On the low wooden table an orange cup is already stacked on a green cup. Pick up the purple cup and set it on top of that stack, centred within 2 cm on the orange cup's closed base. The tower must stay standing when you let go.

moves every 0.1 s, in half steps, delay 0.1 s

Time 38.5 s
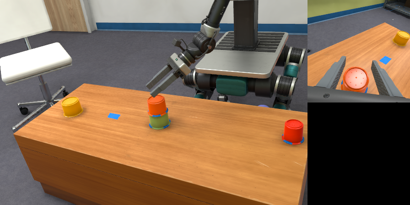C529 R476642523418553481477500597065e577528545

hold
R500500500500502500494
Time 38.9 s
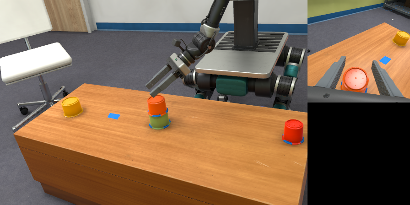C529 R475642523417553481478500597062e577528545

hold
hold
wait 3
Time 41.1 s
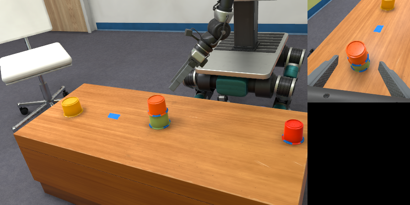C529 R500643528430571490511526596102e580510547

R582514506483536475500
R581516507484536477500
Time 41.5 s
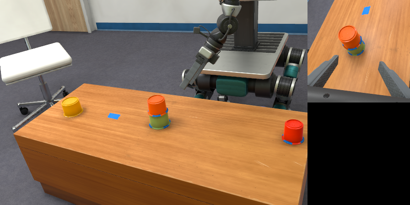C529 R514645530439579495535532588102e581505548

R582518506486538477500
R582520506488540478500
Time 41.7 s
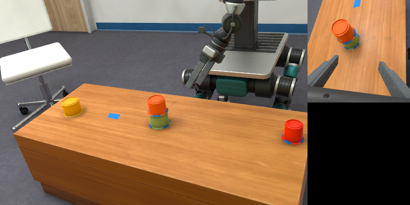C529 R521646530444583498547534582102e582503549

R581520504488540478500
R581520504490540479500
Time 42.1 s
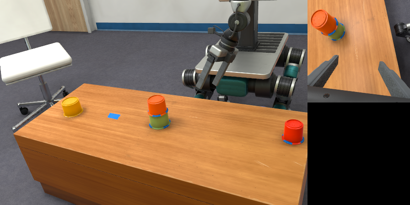C529 R535650531455589504569532565102e579501550

R581526504493542481500
R579526506496542481500
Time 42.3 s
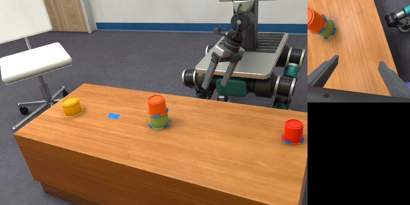C529 R542652531461592506578529555102e577502550

R581526504496542481500
R579528506498542482500
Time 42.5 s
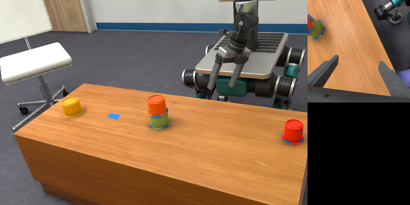C529 R549654532467594509586526544102e575503550

R579530506498544484500
R578532505498544484500
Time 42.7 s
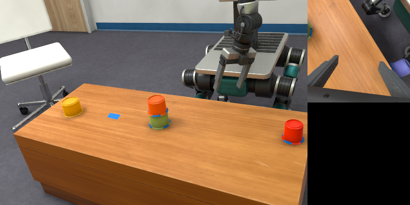C529 R556656532474596512592521533102e573504550

R578532505501544484500
R577536507501544484500
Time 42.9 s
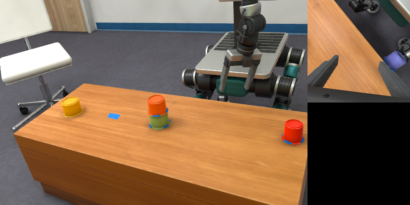C529 R563659533480597514596517520102e572506550

R574538507503544485500
R573540509504544486500
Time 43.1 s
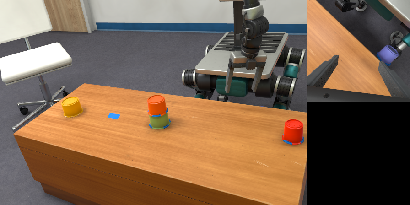C529 R570662533486598517599513507102e570509549

R571542508504544486500
R569546511507544485500
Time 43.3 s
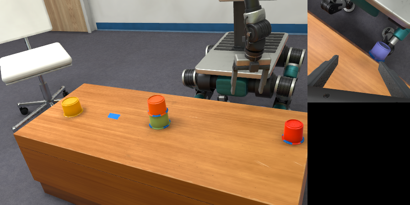C529 R576665534493598520599509494102e570513549

R564550515509544487500
R558554516509542487500e473564501
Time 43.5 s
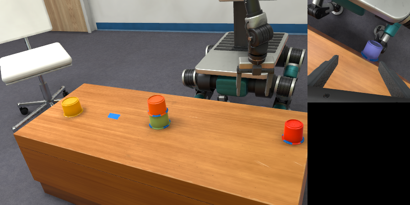C529 R582669535499598522598505481102e568518548

R550556518509538489500e477568502
R537552517505526492500e484556499
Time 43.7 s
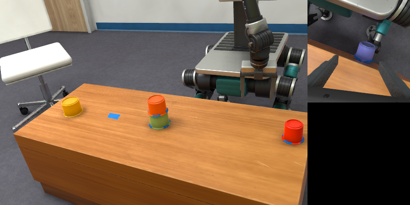C529 R587674537506597524595502469102e566523548

R522546517e498544499
R512530510e504526498
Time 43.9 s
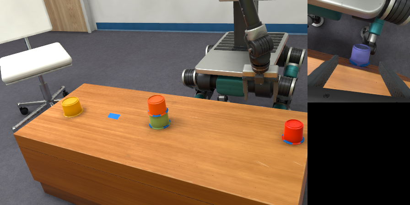C529 R591679538511596526591501460102e565529548

Re501516498
R502504501
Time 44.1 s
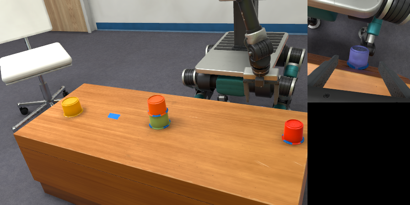C529 R592682539512596526591500458102e565532548

hold
hold
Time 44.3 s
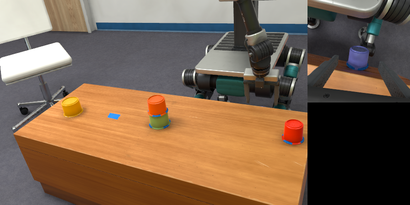C529 R592682539512596526591500458102e565532548

R503524507
R506552513
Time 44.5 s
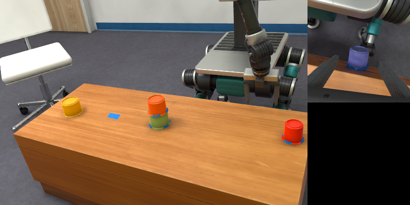C529 R592682540512596526591500458102e565532548

R509582523500498500500
R510596525
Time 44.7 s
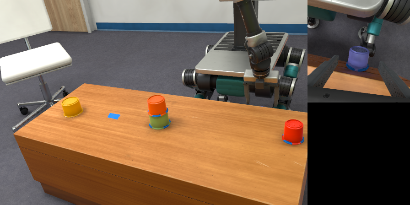C529 R593686540512596526591500458102e566535548

R510592525
R508578522
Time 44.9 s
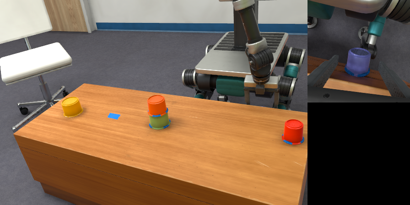C529 R594694542512596526591500459102e567543548

R507556514499500502500
R503538509
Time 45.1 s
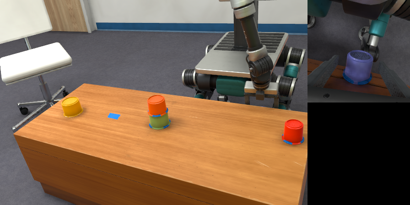C529 R594701545512596526591500459102e569550549

hold
R501508503
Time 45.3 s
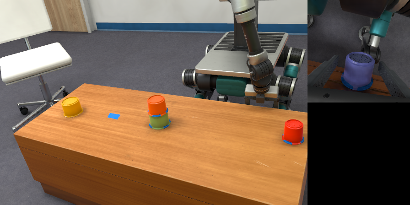C529 R595705546512596526591500459102e570553549

hold
R502500501500500500460
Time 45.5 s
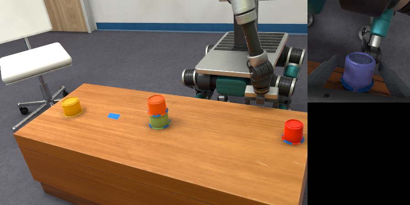C529 R595706546511596526591500459102e570554549

R500500500
hold
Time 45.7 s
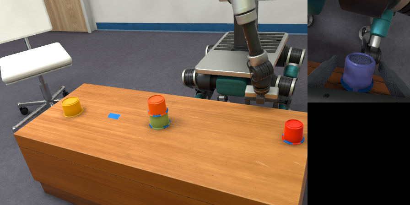C529 R595706546511596526591500459102e570554549

hold
hold
hold
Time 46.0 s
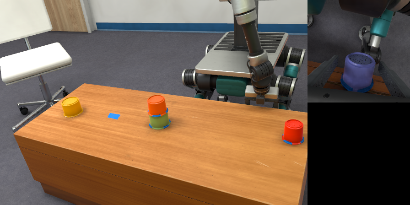C529 R595706546511596526591500459102e570554549

hold
hold
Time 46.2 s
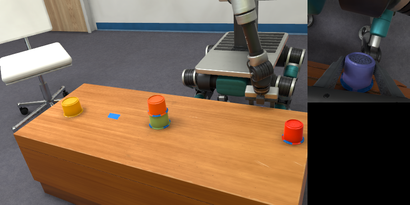C529 R595706546512596526591500459066e570554549

hold
R500500500500500500495
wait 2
R502488501
R501472503
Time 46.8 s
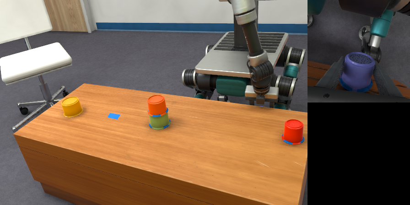C529 R595706546511596526591500459066e570554549

R502444504
R501420506
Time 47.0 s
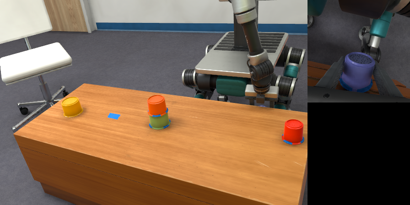C529 R595704546511596526591500459066e570552549

R501394503e484398492
R494376498
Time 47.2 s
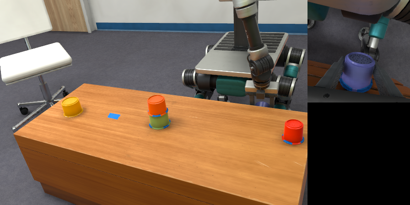C529 R595698546511596525591500459066e570546547

R480368487504494500500
R465370477509490504500
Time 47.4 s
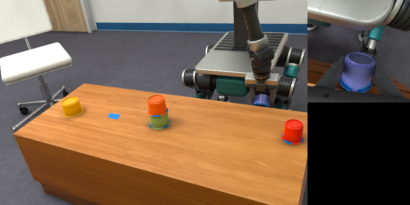C529 R595688546511596525591500459066e569536547

R441386462515482507500
R423404450518476512500
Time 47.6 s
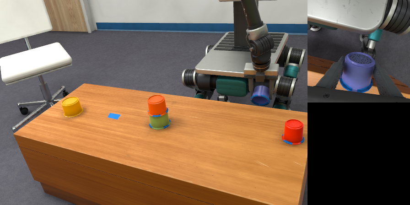C529 R593677545510596527592501461066e567525548

R418432447518476512500
R429456454515480510500
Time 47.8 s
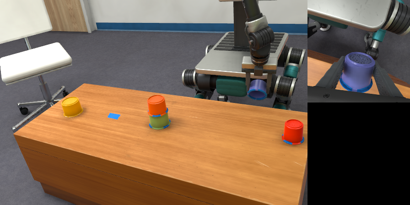C529 R587668541505595532594506467066e565520549

R455478471
hold
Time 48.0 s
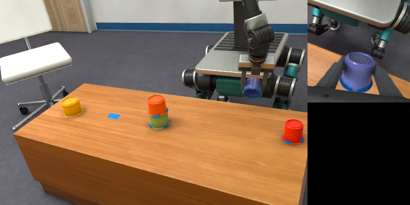C529 R580663536500593537596510474066e565519549

R493498496501498503500
R497500501
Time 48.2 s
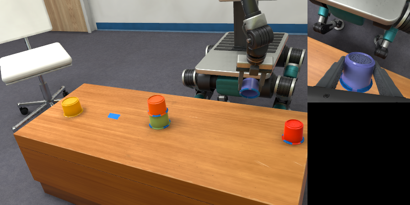C529 R577662535498593538596511476066e565520549

hold
R497498501502498501500
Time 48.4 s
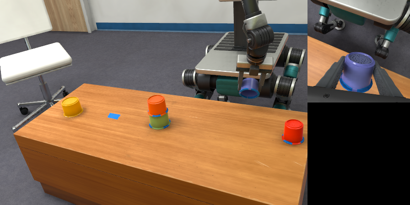C529 R577662535498592538596512476066e565520549

R485490497507492504500
R471480493512484508500
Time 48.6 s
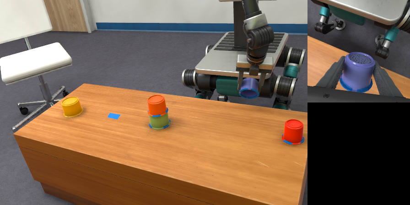C529 R577662535497592538596513477066e565520549

R453470491518474512500
R440464490522468514500
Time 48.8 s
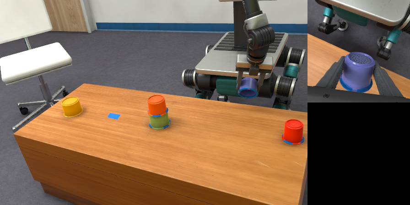C529 R575661534494591541597515481066e566520549

R431462489525464516500
R427462488526464519500
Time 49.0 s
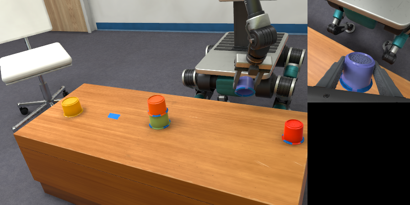C529 R570658534487588545598519491066e568521548

R424464492526464519500
R424464492526462519500
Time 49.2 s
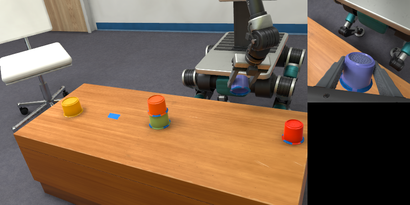C529 R564654532477584550597524503066e571523547

R422466492526462519500
R424468492526462519500
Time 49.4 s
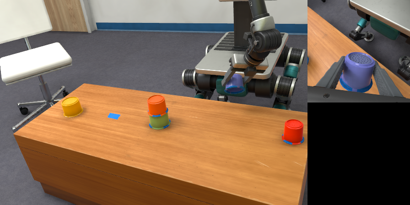C529 R557651532467578553594529515066e574525546

R422470492526462519500e522530492
R422472492526462519500
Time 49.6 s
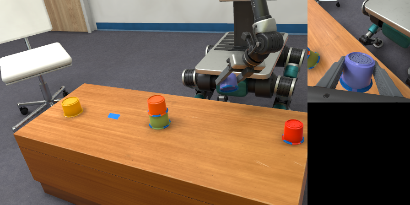C529 R551648531457572555590532528066e576527545

R419472493526464519500
R421474494527464517500
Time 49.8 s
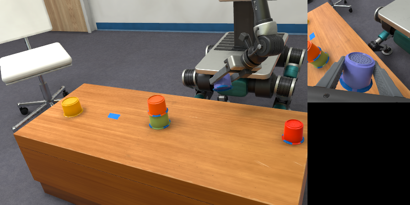C529 R544646530447565554585534541066e578529544

R419474493526462519500
R422476492527462517500
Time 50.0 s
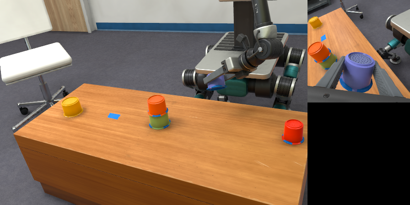C529 R537644530438558553578535552066e579531544

R423478493526462519500
R422480492526462519500
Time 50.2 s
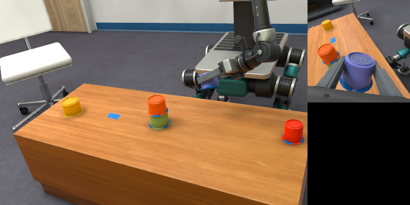C529 R530642529430551550570534563066e581533544

R421482494524462518500
R422482492525462516500
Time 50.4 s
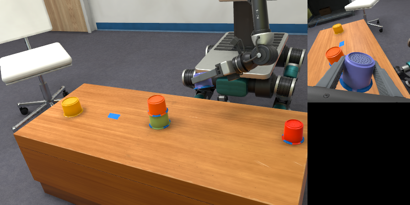C529 R523640529422543545560533573066e582535544

R422482492525462516500
R423486493527462517500
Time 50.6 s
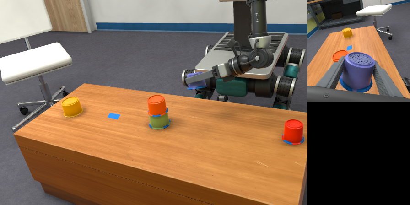C529 R517638528415535539550530581066e584537543

R423488493526462519500
R424490492526462519500e501530503
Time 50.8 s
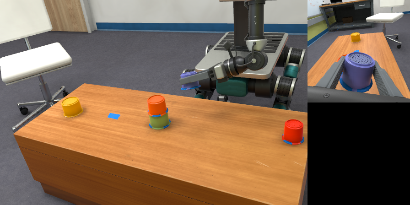C529 R510637527409528532539525589066e584538543

R424490492525464516500
R424492492525464516500
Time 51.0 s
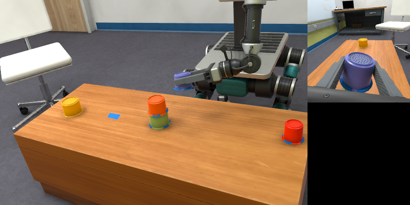C529 R503636527405521523527520594066e585541544

R424494492525462516500
R426498493525462516500
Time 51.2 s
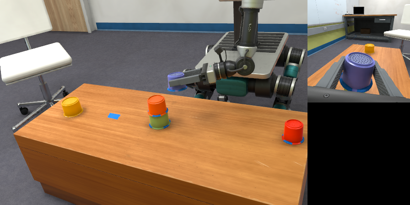C529 R497635526402514514516514598066e584543544

R427504491524466515500
R427510491519472515500
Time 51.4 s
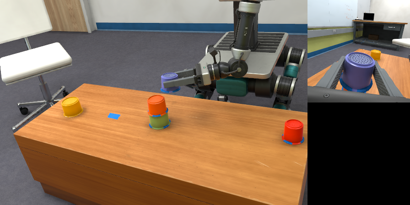C529 R490635525400509504505507600066e584547544

R439520494512480510500
R453524498
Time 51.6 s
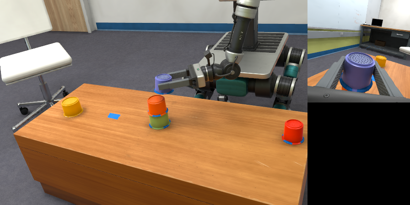C529 R484635524400504496496500600066e583551545

R474520500
hold
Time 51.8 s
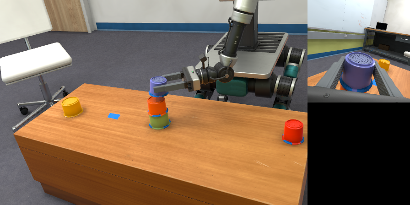C529 R479638524400502491491497600066e581556547

hold
hold
